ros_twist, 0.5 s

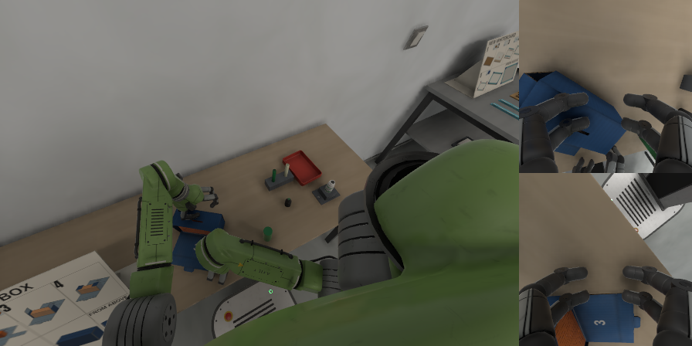R 276 13 12, 12 3 -99, -74 67 -7, 43, tips 18 -30 131, 18 30 131, -18 30 130, -18 -31 131. L 461 9 83, 1 -27 -96, 3 -96 27, 43, tips 18 30 131, 18 -30 130, -18 -29 130, -18 30 130. Base. Camera 95 -32 756, 50 -25 -83, -45 -89 0

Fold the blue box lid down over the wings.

right_twist: {linear: {x: 0.024, y: 0.049, z: 0.003}, angular: {x: 0.29, y: 0.08, z: -1.08}}
right_gripper: {position: 0.043}
right_thumb: {thumb_x: 0.000, thumb_y: 0.000, thumb_z: 0.000}
right_index: {index_x: 0.000, index_y: 0.000, index_z: 0.000}
right_middle: {middle_x: 0.000, middle_y: 0.000, middle_z: 0.000}
right_ring: {ring_x: 0.000, ring_y: 0.000, ring_z: 0.000}
left_twist: {linear: {x: 0.000, y: 0.000, z: 0.000}, angular: {x: 0.00, y: 0.00, z: 0.00}}
left_gripper: {position: 0.044}
left_thumb: {thumb_x: 0.000, thumb_y: 0.000, thumb_z: 0.000}
left_index: {index_x: 0.000, index_y: 0.000, index_z: 0.000}
left_middle: {middle_x: 0.000, middle_y: -0.002, middle_z: 0.000}
left_ring: {ring_x: 0.000, ring_y: 0.000, ring_z: 0.000}
cmd_vel: {linear: {x: 0.000, y: 0.000}, angular: {z: 0.000}}
